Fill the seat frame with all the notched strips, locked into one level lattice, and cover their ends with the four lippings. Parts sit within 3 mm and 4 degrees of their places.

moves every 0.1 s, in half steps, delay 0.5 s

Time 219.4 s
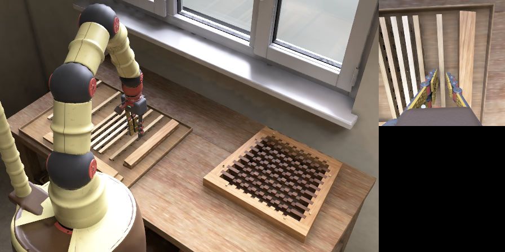C543 R443834602500600499579499439023e432676543

R501498498500498500500
hold
hold
hold
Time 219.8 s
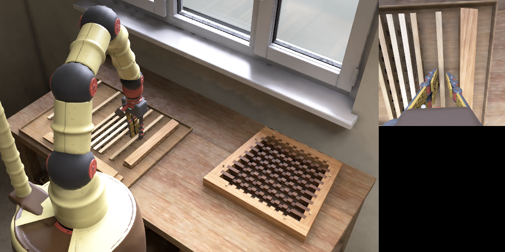C543 R443837601500600499579499439023e433678545

hold
R501496498502500501486
hold
hold
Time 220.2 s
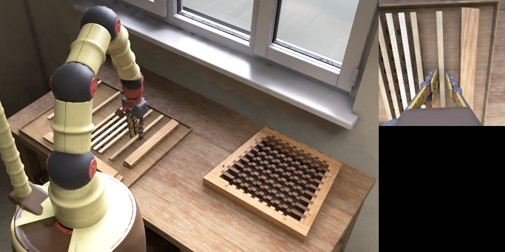C543 R443838602500600499580499440023e433679545

hold
hold
hold
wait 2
R499496497500500500495
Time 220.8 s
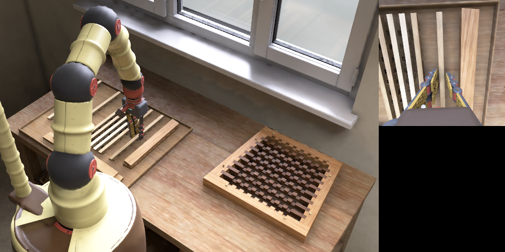C543 R443838602500600500580500440023e433679545

hold
hold
hold
hold
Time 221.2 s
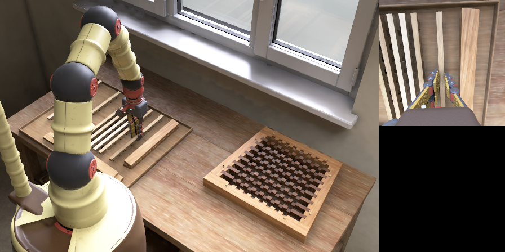C543 R443838602500600500580500440014e433679545

hold
R499490497
R499482497
R501468498
R504458498
R507446495
R517438491
R537444484
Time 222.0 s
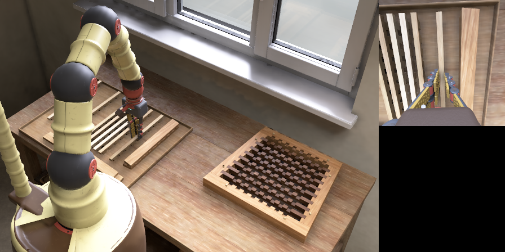C543 R443837602500600499580500440013e433678545

R560460472
R580480466
R592492461
R596494458
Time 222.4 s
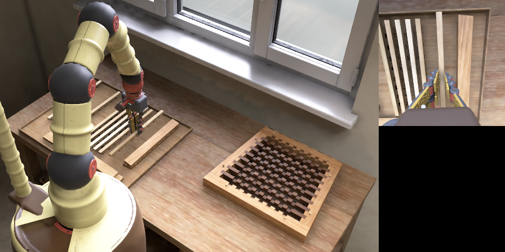C543 R444829602500600500580500440013e432673541

R597490457
R595490456
R592494456
R596496458
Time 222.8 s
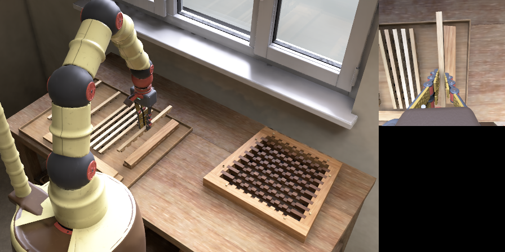C543 R455821597499600500580500440013e438667534

R601496461
R599494465
R596496466
R595498465
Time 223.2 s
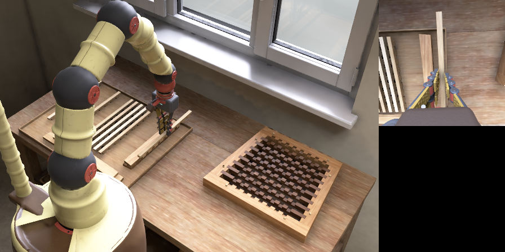C543 R476820588499600500580501440013e449666529

R595498465
R596496463
R597496461
R595496460
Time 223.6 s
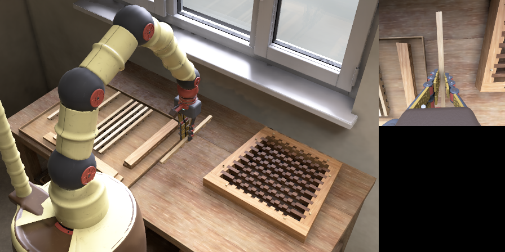C543 R496820581499600500580501440013e460668525

R592494461
R593492464
R591494463
R591494463
